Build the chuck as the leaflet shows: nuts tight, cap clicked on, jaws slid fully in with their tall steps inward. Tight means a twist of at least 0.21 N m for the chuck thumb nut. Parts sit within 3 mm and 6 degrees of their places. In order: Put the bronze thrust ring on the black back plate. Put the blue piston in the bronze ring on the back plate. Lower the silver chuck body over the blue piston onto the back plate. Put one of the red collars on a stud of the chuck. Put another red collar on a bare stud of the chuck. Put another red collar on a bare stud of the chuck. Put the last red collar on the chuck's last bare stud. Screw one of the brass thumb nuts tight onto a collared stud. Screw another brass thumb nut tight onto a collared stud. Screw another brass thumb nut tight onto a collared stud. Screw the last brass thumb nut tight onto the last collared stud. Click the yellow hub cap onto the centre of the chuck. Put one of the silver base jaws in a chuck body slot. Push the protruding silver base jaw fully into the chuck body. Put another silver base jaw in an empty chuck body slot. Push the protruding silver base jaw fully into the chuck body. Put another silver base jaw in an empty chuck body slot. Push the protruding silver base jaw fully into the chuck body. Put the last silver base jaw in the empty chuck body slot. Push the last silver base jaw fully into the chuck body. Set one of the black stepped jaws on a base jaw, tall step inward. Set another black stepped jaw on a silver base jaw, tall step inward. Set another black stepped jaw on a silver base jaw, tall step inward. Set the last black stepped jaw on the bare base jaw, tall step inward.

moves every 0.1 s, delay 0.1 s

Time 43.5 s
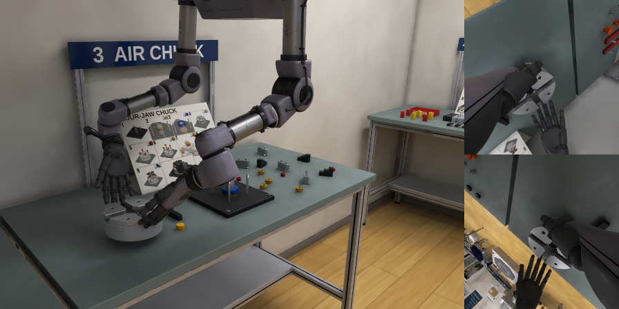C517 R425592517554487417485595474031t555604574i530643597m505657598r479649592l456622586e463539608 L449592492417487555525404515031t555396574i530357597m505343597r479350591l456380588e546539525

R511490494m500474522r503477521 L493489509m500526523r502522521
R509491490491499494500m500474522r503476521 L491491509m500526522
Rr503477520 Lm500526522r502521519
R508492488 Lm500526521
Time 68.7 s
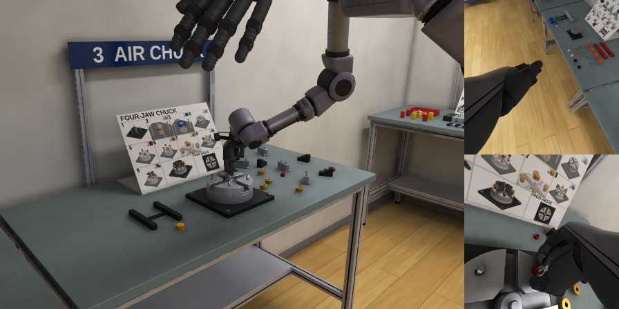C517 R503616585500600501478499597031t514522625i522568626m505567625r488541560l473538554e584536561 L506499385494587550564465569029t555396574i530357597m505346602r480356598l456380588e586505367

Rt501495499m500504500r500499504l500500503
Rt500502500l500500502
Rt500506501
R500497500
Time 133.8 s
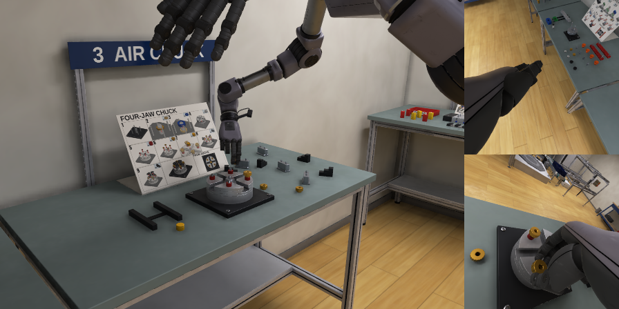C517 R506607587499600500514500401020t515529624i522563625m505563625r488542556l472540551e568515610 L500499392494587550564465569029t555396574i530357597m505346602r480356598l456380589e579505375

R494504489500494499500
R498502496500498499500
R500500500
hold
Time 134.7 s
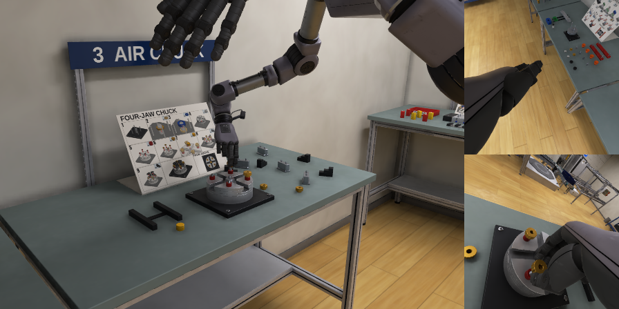C517 R504609584500600500522500403020t515529624i522563625m505563625r488542556l472540551e564520603 L500499392494587550564465569029t555396574i530357597m505346602r480356598l456380588e579505375

R500507500
hold
Rt504521493r500501500l500501499
hold
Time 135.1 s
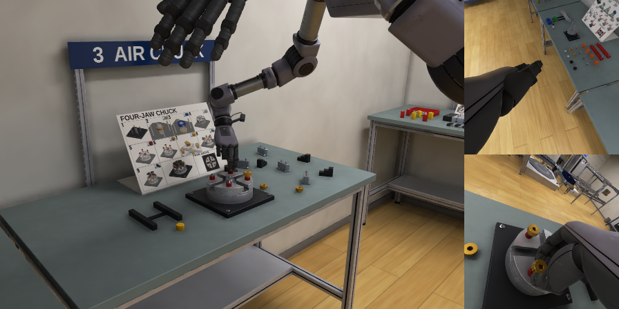C517 R504611584500600500522500403019t515529624i522563625m505563625r488542556l472540551e563522602 L499499392494587550564465569029t555396574i530357597m505346602r480356598l456380588e579505375

hold
R500501501500507501500
R500501500500517501500
R501501500501532500500
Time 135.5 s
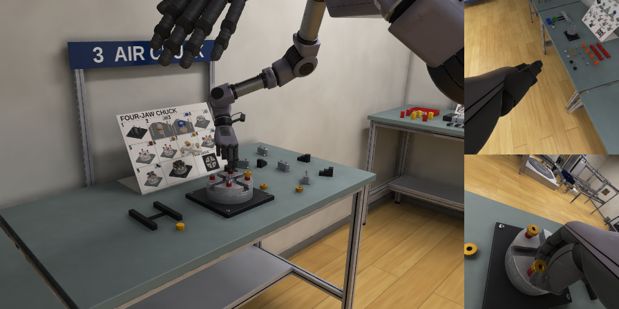C517 R503611584500600500519500402019t516529624i522563625m505563625r488543556l472540550e564521602 L499499392494587550564465569029t555396574i530357597m505346602r480356598l456380588e579505375

R501501500500544500500
R501501500500550500500
R501501500500551500500
R501501500500550501500
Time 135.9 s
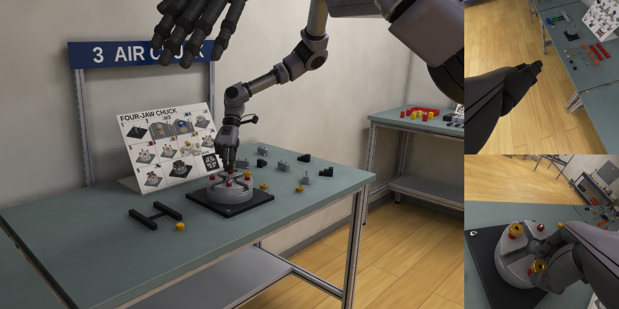C517 R503611584500600500466500406019t516529624i522564625m505563625r488543556l472540550e575516608 L499499392494586550564465569029t555396574i530357597m505346602r480356598l456380588e579505375

R501501500500547501500
R500501499500532501500t501520493i499487496
R500501499500514501500
R500500500500504501500
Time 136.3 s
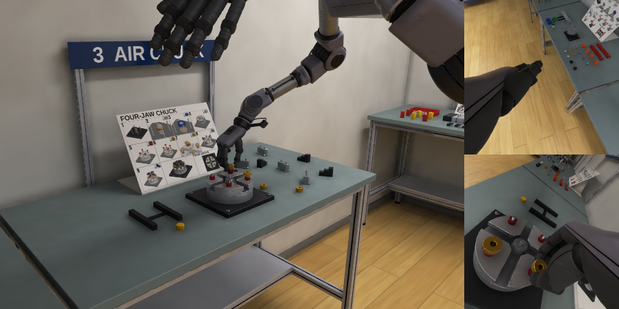C517 R503611584500600500418500443019t516529624i522563625m505563625r488543556l472540550e588516604 L500499392494587550564465569029t555396574i530357597m505346602r480356598l456380588e579505375

Ll500501500
hold
Rt502518495i499490497m500492497 Ll499498497
Rt501508498i500496499m500497499 Ll499496495
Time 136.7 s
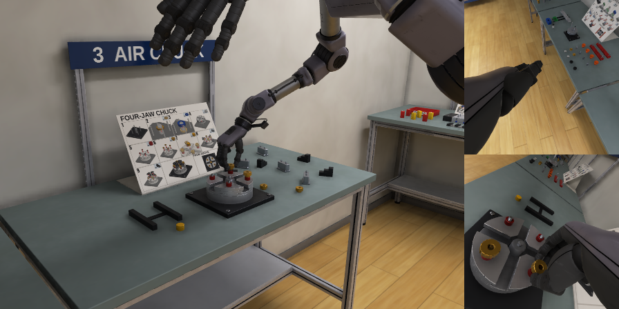C517 R503611584500600500416500445020t515528624i522563625m505563625r488543556l472540550e589517603 L500499392494587550564465569029t555396574i530357597m505346602r480356598l457382590e579505375

R499499501t500499500i500501500m500501500
R498499501
hold
R497499499t500500499i500501500m500501500
R497499496t500499500i500502500m500503500
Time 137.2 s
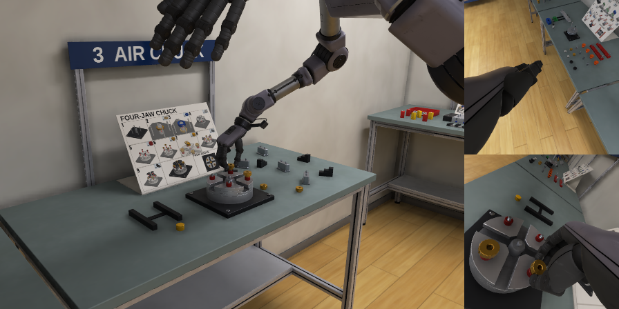C517 R503611584500600500416500446024t515526624i522565626m505564625r488543556l472540550e589517603 L500499392494587550564465569029t555396574i530357597m505346602r480356598l456380589e579505375

R496500490t500496500i501507500m500506500r500499502l500499502
R496500483t500497500i501505500r500499505l501498505
R494500480r500497506l501498506
R491500481r500498506l500498505
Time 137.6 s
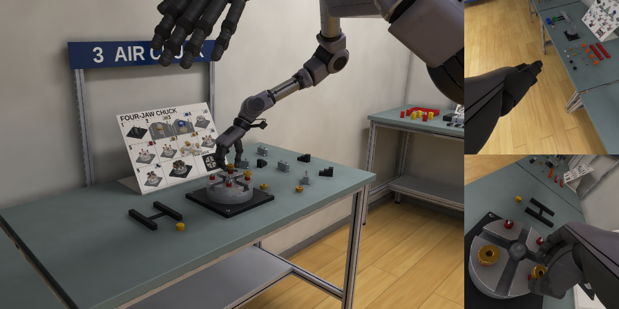C517 R502611581500600500416500446037t515518625i523570626m505569625r488542558l472539553e589519600 L500499392494587550564465569029t555396574i530357597m505346602r480356598l456380589e579505375

R484499491t500505499m500501500r500499505l500499504
R480499502
R483500514t499503499r500500502l500500502
R488500523t496502500
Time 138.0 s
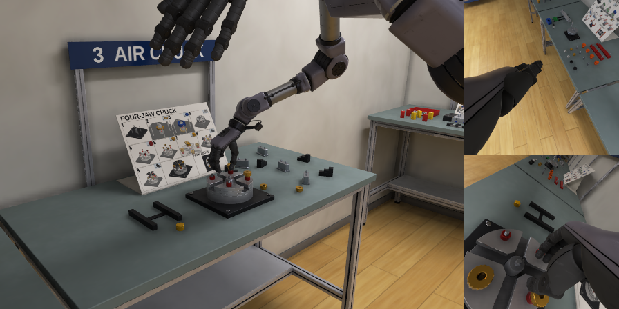C517 R496611576500600500416499446033t519523624i523571626m505571625r489540565l473537559e585523597 L500499392494587550564465569029t555396574i530357597m505346602r480356598l456380589e579505375

R500500525t494499501
R512501520t494494501
R519502507t497494501
R520502497t499493501
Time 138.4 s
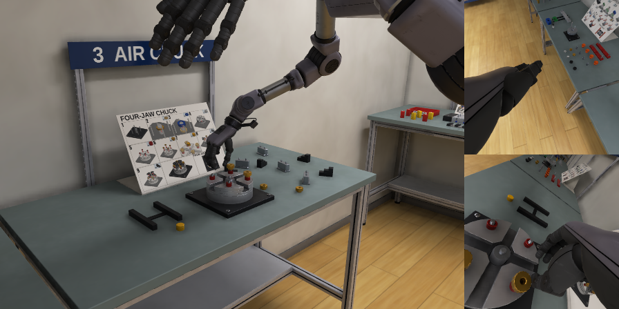C517 R495610584499600500416500446028t513527623i523571626m505571625r489540566l473537559e584520602 L499499392494587550564465569029t555396574i530357597m505346602r480356598l456380588e579505375

R516501487t502494501
R512502480t505496501
R503501477t507501501
R493500480t507505500
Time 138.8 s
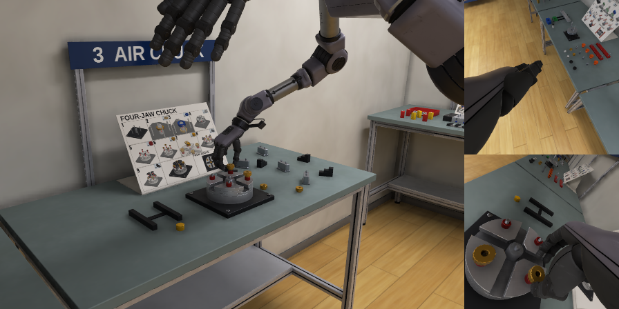C517 R501611581500600500416500445041t510515625i523571626m505571625r489540566l473537559e589519600 L500499392494587550564465569029t555396574i530357597m505346602r480356598l456380588e579505375

R485500491t504507500
R481500502t502506499
R483500513t500505499
R488499522t496503499
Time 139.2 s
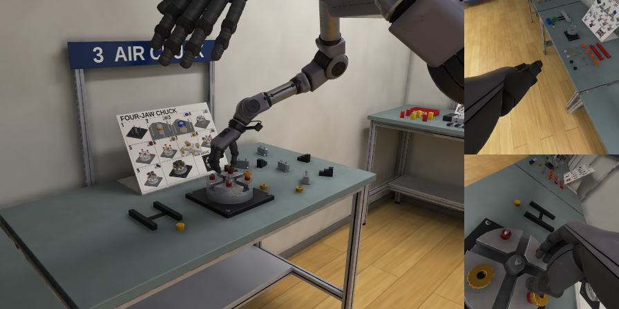C517 R497611576500600500416500446035t520521625i523571626m505571625r489540566l473537559e587523596 L500499392494587550564465569029t555396574i530357597m505346602r480356598l456380588e579505375

R500500525t494499500
R512501520t493494501
R519502508t495492501
R521502498t498490502
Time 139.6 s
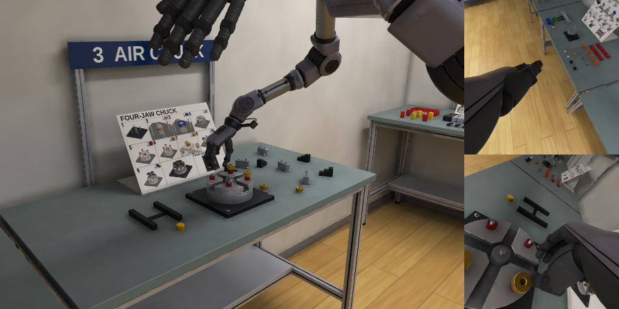C517 R495611584499600500416499446026t515530623i523571626m505571625r489540566l473537559e583520601 L499499392494587550564465569029t555396574i530357597m505346602r480356598l456380588e579505375

R518502487t501490502
R513502479 Ll500501500
R503501477t506500501
R494500480t506505500 Ll499498497
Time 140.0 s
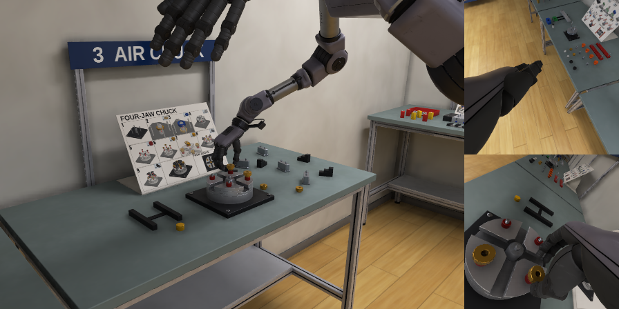C517 R502611580500600500416500445042t512514625i523571626m505571625r489540566l473537559e590520598 L500499392494587550564465569029t555396574i530357597m505346602r480356598l457381590e579505375

R485500491t504506499 Ll499496495
R480500502t502506499
R483500514t500505499
R489499522
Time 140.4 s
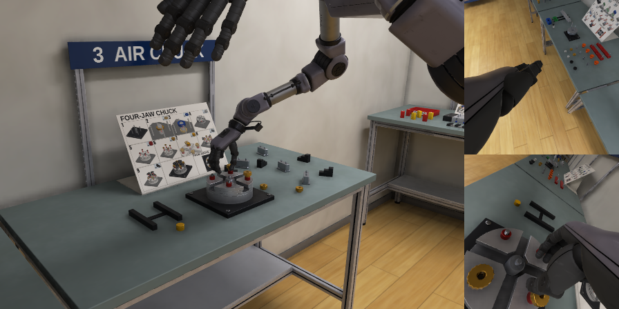C517 R497612576500600500416500446036t520520625i523571626m505571625r489540566l473537559e586523596 L500499392494587550564465569029t555396574i530357597m505346602r480356598l456381589e579505375

R500500525t494500500
R512501520t493494501
R520502509t495492501
R521503498t497489502
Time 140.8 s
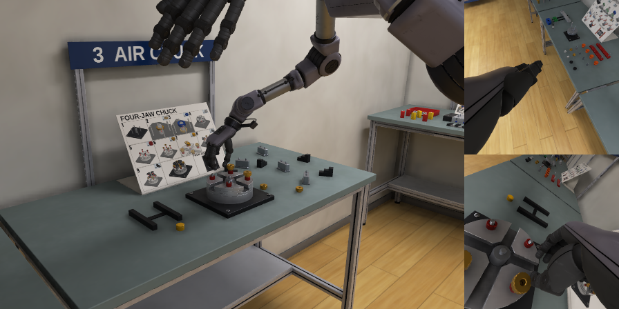C517 R495611584499600500416499446026t515530623i523571626m505571625r489540566l473537559e583520601 L499499392494587550564465569029t555396574i530357597m505346602r480356598l456380589e579505375

R518503487t500489502
R513502479t504493501
R503501477t506500500
R494500481t506505500
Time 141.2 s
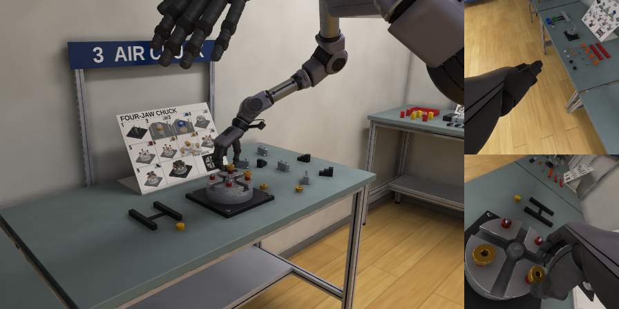C517 R501612581500600500416500445042t510514625i523571626m505571625r489540566l473537559e589520600 L500499392494587550564465569029t555396574i530357597m505346602r480356598l456380589e579505375

R485499491t504506500
R481499502t502506500
R483500513t500506499
R488500522t496505499
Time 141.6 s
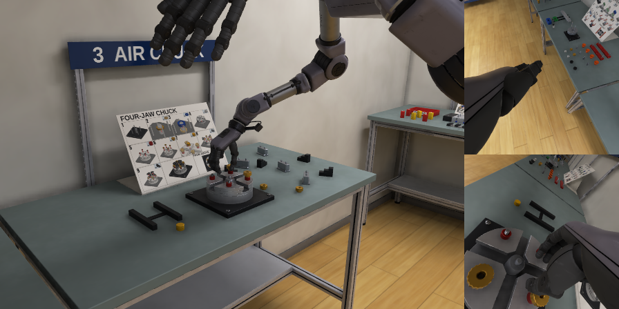C517 R497612576500600500416500446037t520519625i523571626m505571625r489540566l473537559e586523596 L500499392494587550564465569029t555396574i530357597m505346602r480356598l456380588e579505375

R500500525
R512501520t493495501
R520502509t495493501
R521502498t497490502
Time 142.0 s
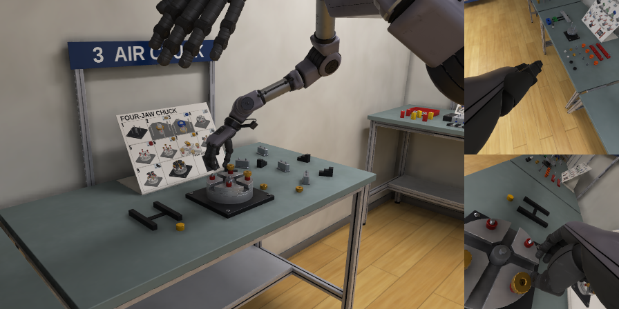C517 R495611584499600500416499446026t515530623i523571626m505571625r489540566l473537559e583520601 L499499392494587550564465569029t555396574i530357597m505346602r480356598l456380588e579505375

R519502488t500490502
R514502479t504493501
R503502477t507499500
R494501480t507505500
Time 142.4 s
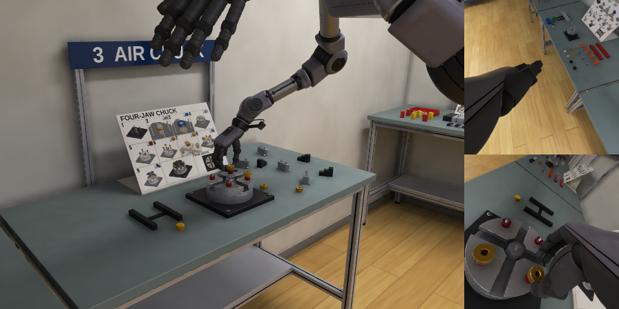C517 R501612581500600500416500445041t509515625i523571626m505571625r489540566l473537559e589519600 L500499392494587550564465569029t555396574i530357597m505346602r480356598l456380588e579505375

R485499491t504506500
R481499502t501507499
R483500513t500505499
R487500522t496506499
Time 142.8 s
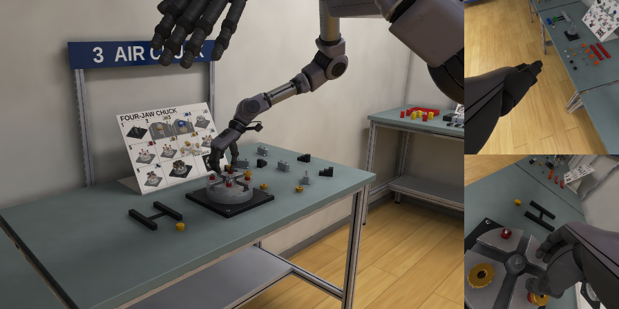C517 R497612576500600500416500446037t520518625i523571626m505571625r489540566l473537559e586523596 L500499392494587550564465569029t555396574i530357597m505346602r480356598l456380588e579505375

R499500525t494501500
R512501521t493496501
R520502508t495494501
R521502497t497491502 Ll500501500
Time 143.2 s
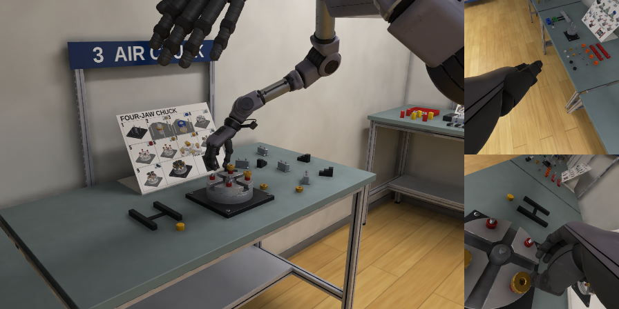C517 R495611584499600500416499446026t514530623i523571626m505571625r489540566l473537559e584519602 L499499392494587550564465569029t555396574i530357597m505346602r480356598l456380588e579505375

R518502487t500490501
R514502479t504492501 Ll499498497
R504501477t507499501 Ll499496495
R494500480t508505500
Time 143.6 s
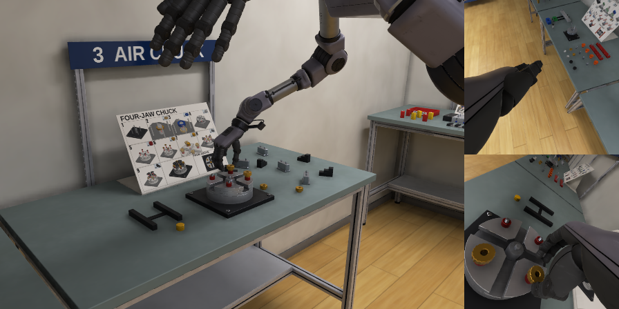C517 R501612581500600501416500445041t509514624i523571626m505571625r489540566l473537559e589520600 L500499392494586550564465569029t555396574i530357597m505346602r480356598l457382591e579505375

R485500491t505507500
R481500502t502507499
R483500513t500505499
R488499522t496505499
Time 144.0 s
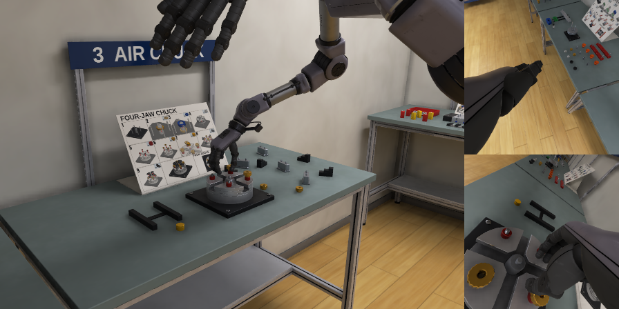C517 R496612576500600500416500446035t521521624i523571626m505571625r489540566l473537559e585523596 L500499392494587550564465569029t555396574i530357597m505346602r480356598l456381589e579505375

R499499527
R512501525t493496501
R524502512t495494501
R530502500t497493501
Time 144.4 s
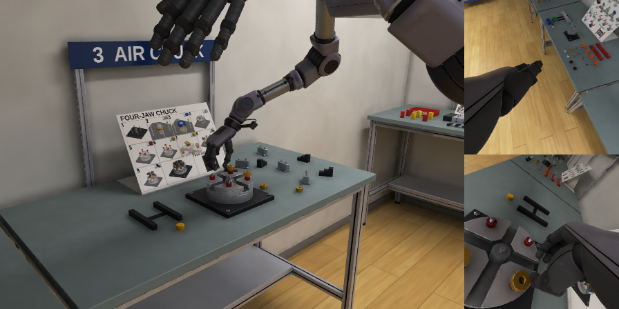C517 R495612585499600500416500446028t516527623i523571626m505571625r489540566l473537559e583520602 L499499392494587550564465569029t555396574i530357597m505346602r480356598l456380589e579505375

R523501494t499495501
R510500495t501499501
R500500498t502501500
Rt502502500
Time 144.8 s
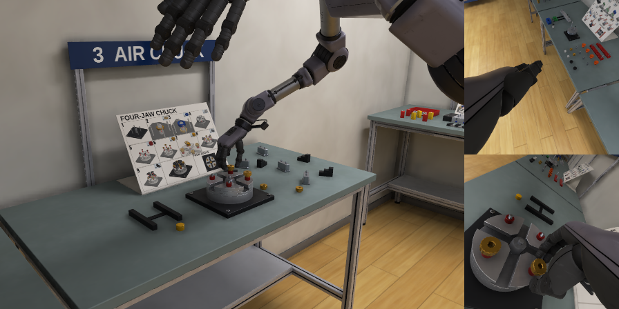C517 R503612584499600500416500446035t513521625i523571626m505571625r489540566l473537559e589517603 L499499392494587550564465569029t555396574i530357597m505346602r480356598l456380589e579505375

hold
hold
R500500500500498500500
R500500500500495500500
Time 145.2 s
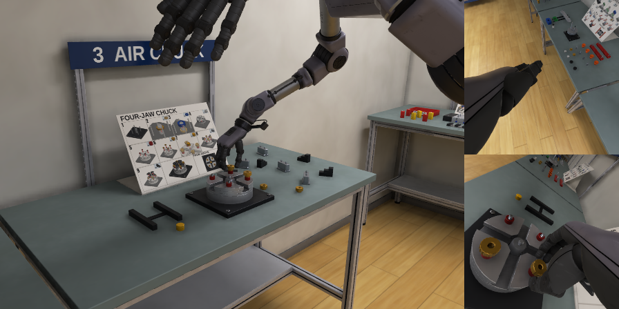C517 R503612584500600500416500445033t515522625i523571626m505571625r489540566l473537559e589517603 L500499392494587550564465569029t555396574i530357597m505346602r480356598l456380588e579505375

R500500500500489500500
R500500501500482500500
R500500501500469500500
R500499501500457499500
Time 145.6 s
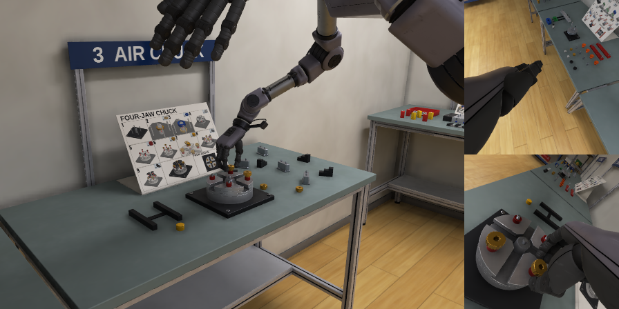C517 R503612584499600500429500430033t515522625i523571626m505571625r489540566l473537559e586516605 L500499392494587550564465569029t555396574i530357597m505346602r480356598l456380588e579505375

R499498500500450499500
R499499500500448500500
R499500500499448500500
R499499501499452499500
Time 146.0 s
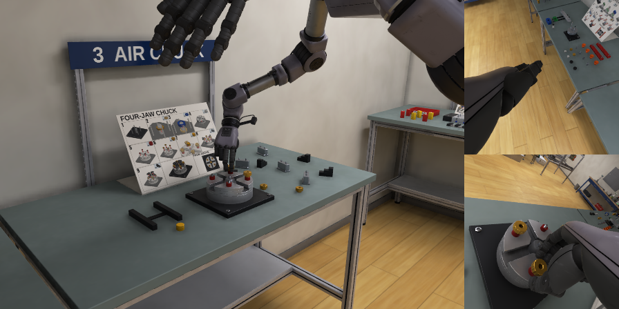C517 R503612584498600501490500400033t515522625i523571626m505571625r489540566l473537559e572518606 L500499392494587550564465569029t555396574i530357597m505346602r480356598l456380588e579505375

R499499500500469498500
R500500500501487498500
hold
hold
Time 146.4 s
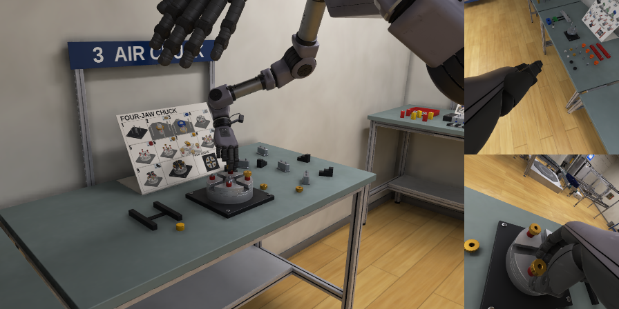C517 R503612584500600500527500404033t515522625i523571626m505571625r489540566l473537559e562523600 L500499392494587550564465569029t555396574i530357597m505346602r480356598l456380588e579505375

R500499500500501500500t500503500i500497500m500499500
R500499500500502500500t500506500i499494500m500495500 Ll500501500
R500500500500505500500
R500500500500507500500t500506500i499494500m500495500 Ll499498497
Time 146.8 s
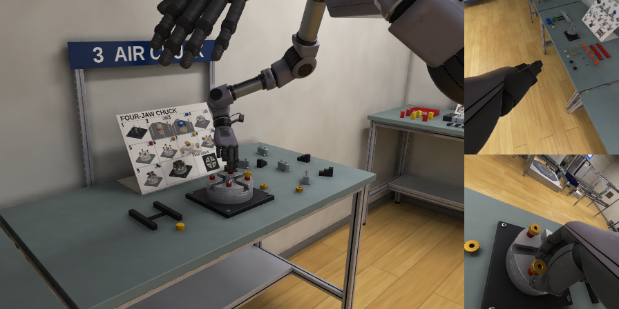C517 R503612584500600500525500403026t515526625i522567626m505568625r489540566l473537559e562522600 L500499392494587550564465569029t555396574i530357597m505346602r480356598l457381590e579505375

R501500500500512500500t500503499i500499499m500495500 Ll499496495
R501500500500519500500t500500499m500495500
R500501500500534500500t501508498i499494498m500498499
R500501500500548500500t503523493i499487497m500493496r500501498l500500498
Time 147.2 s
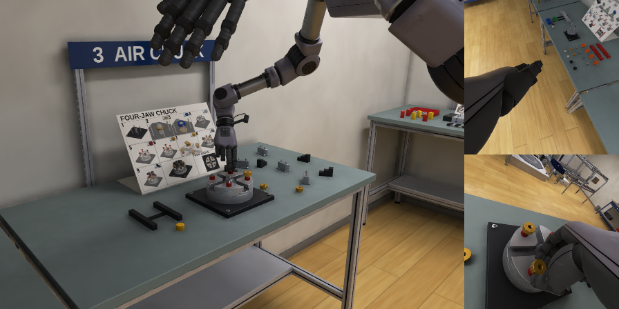C517 R503612584500600500495500400022t514527624i522565625m505564626r489540566l473537559e568519605 L499499392494587550564465569029t555396574i530357597m505346602r480356598l456381589e579505375

R502500500500554500500t505535486i498481494m500487493r500500497
R502500500500556501500t506537484i498479493m500485493r500500497l500500497
R501500499500552501500t507535484r500500497
R501500499500546501500i498478492r500500497l500500498
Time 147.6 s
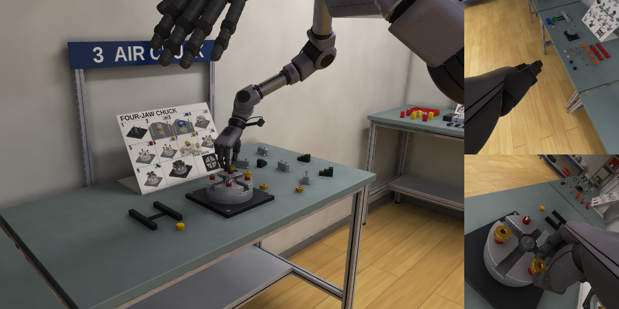C517 R503612585501600500434501425018t512531624i522565626m505563624r489540563l473537557e580516608 L499499392494586550564465569029t555396574i530357597m505346602r480356598l456380589e579505375

R500500498500543501500t508534485r500500497l500500498
R500500498501541501500r500501497l500500498
R500500498501540501500
R499500498501541501500r500501498l500501498
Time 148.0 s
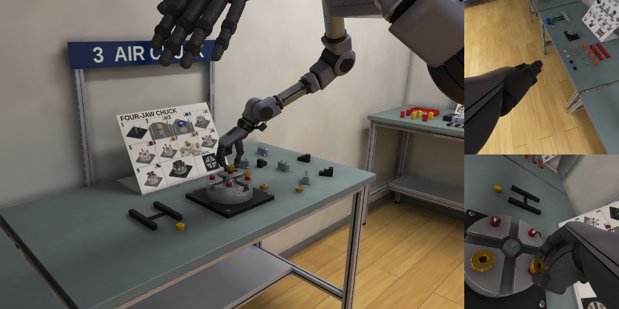C517 R503612584501600500403501476018t513531624i522565626m505562624r488541559l473537554e594520597 L500499392494587550564465569029t555396574i530357597m505346602r480356598l456380589e579505375

R499500497501543501500
R499500497501541501500m500487494r500501498l500501498
R498499498501528501500
R498499498501512501500
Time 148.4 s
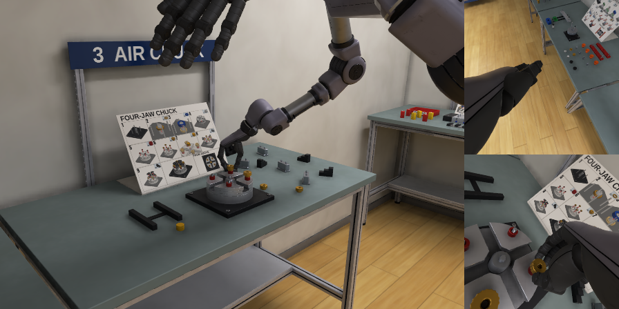C517 R504612584501600500405501532018t513531624i522565626m505562624r488542557l473539552e598526583 L500499392494587550564465569029t555396574i530357597m505346602r480356598l456380588e579505375

Rt509535484r500501499l500501499
hold
R498499498500501500500
R498500498500507500500
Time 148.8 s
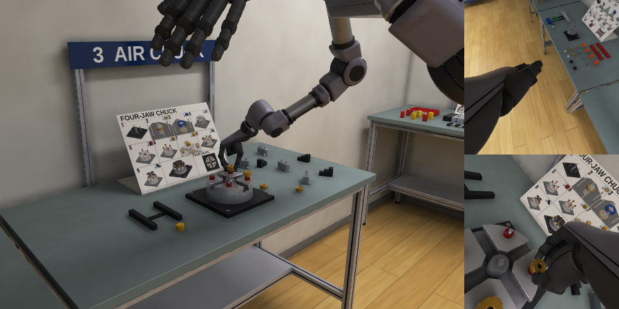C517 R504612584500600500407500537018t514530624i522565626m505562624r488543555l472539551e599527580 L500499392494587550564465569029t555396574i530357597m505346602r480356598l456380588e579505375

R497500497500515500500
R497499497500520500500
R496499497500520501500
R496499497500513501500
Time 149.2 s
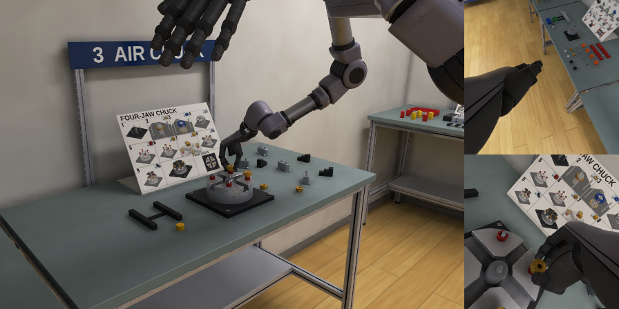C517 R504612584501600500417500556018t514530624i522565626m505562624r488543555l472540551e598529577 L500499392494587550564465569029t555396574i530357597m505346602r480356598l456380588e579505375

hold
hold
R496499497500508500500
R495499497500516500500
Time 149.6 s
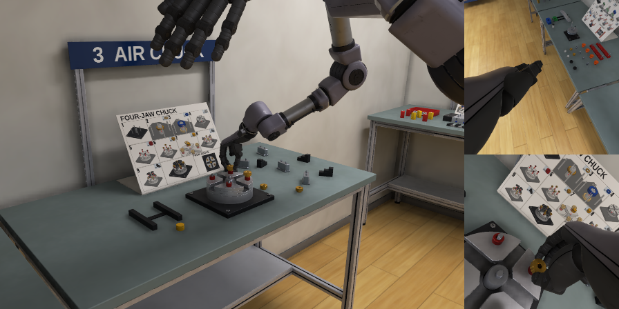C517 R504612584500600500422500563018t513530624i522565626m505562624r488543555l472540551e597530574 L500499392494587550564465569029t555396574i530357597m505346602r480356598l456380588e579505375

R494499497500521500500
R494499497500520501500
R494499497500513501500
hold
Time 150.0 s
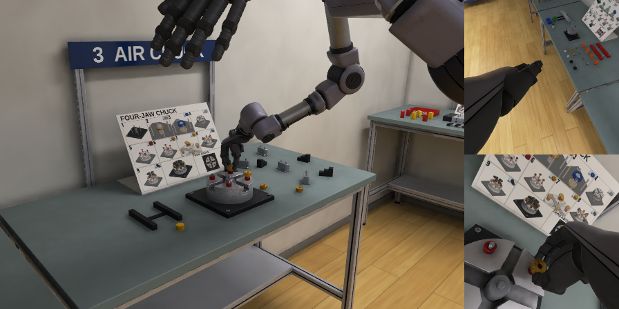C517 R504612584500600500442500581018t513530624i522565626m505562624r488543555l472540551e594532569 L500499392494587550564465569029t555396574i530357597m505346602r480356598l456380588e579505375

Rt510535484l500501500 Ll500501500
hold
R494499497500501500500 Ll499498497
R494499498500508500500 Ll499496495
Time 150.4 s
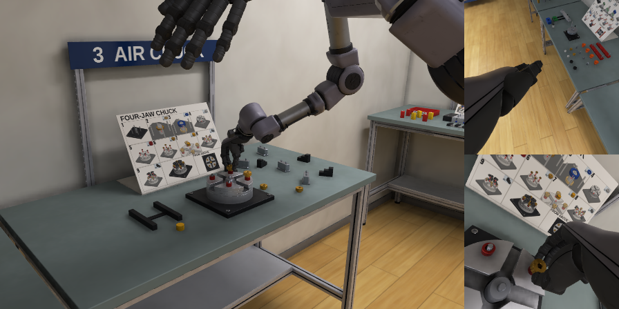C517 R504612584501600501444500583018t514530624i522565626m505562624r488543555l472540551e593533568 L500500392494587550564465569029t555396574i530357597m505346602r480356598l457382591e579505375

R494499498500514501500
R494499498500512501500
hold
hold
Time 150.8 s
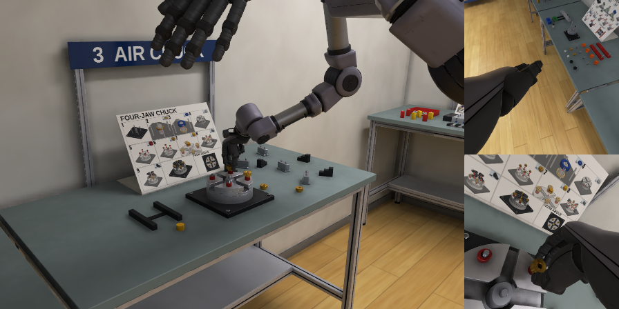C517 R504612584501600500456500590018t514530624i522565626m505562624r488543555l472540551e590534566 L500499392494587550564465569029t555396574i530357597m505346602r480356598l456381589e579505375

R493499498500508501500
R493499499500515501500
R493499499500512501500
hold
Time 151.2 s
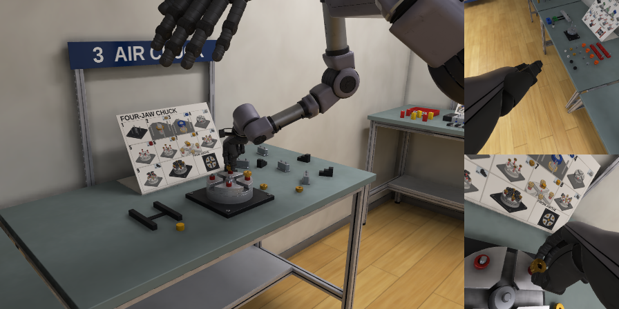C517 R504612584500600500468500595018t514530624i522565626m505562624r488543555l472540551e588535564 L500499392494587550564465569029t555396574i530357597m505346602r480356598l456380589e579505375

hold
R494499499500508500500
R495499500500516500500
R496499500500520501500
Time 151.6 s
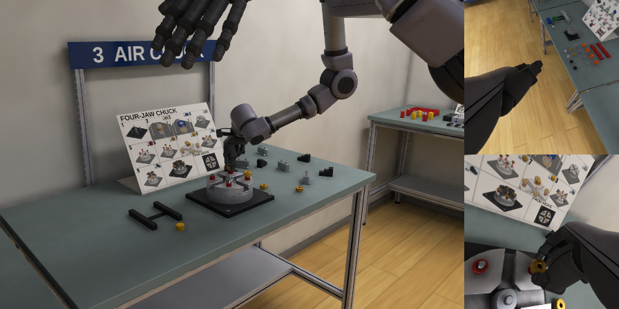C517 R504612584501600500476500597018t514530624i522565626m505562624r488543555l472540551e586535563 L500499392494587550564465569029t555396574i530357597m505346602r480356598l456380589e579505375

R497499500500520501500
R497499500500513500500
R496499500500505500500t510535484
hold
